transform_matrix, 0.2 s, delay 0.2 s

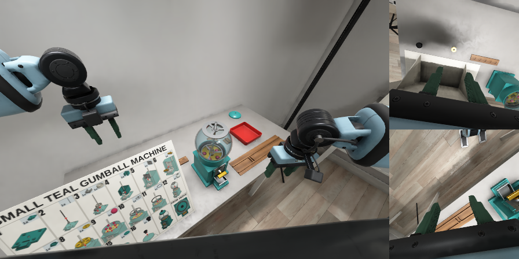R 327 -312 161, 0 0 -100, 0 100 0, 60. L 432 244 277, -3 -2 -100, 45 -90 0, 45. Base. Camera 118 -7 573, 74 -6 -67, -8 -100 0
right matrix: -1.000 0.003 0.000 0.327 0.003 1.000 -0.001 -0.312 0.000 -0.001 -1.000 0.161; gripper: 0.060
left matrix: 0.895 0.445 -0.028 0.432 0.445 -0.895 -0.019 0.244 -0.034 0.005 -0.999 0.277; gripper: 0.045
base: 0.000 0.000 0.000

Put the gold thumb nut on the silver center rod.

left matrix: 0.930 0.369 -0.005 0.430 0.369 -0.930 -0.001 0.243 -0.005 -0.001 -1.000 0.227
